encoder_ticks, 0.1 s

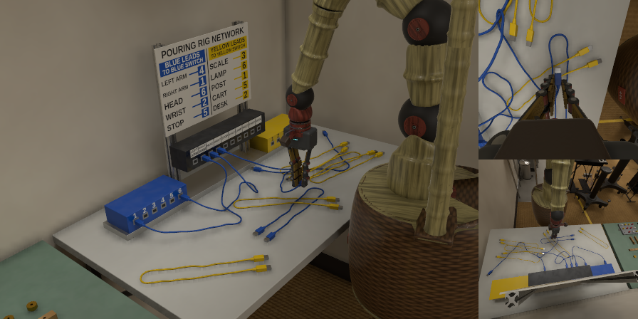R joints 18 4 38 118 -2 20 86, 391 -119 89, -1 -1 -100, -98 20 0, 14. Torso joints 252. Base. Camera -66 1212 864, 40 -80 -44, -90 -42 -6
2252,2097,2484,3388,2025,2271,3024,14,252,0,0,2048

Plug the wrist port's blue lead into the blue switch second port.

2176,2107,2479,3374,2041,2279,2983,8,252,0,0,2048
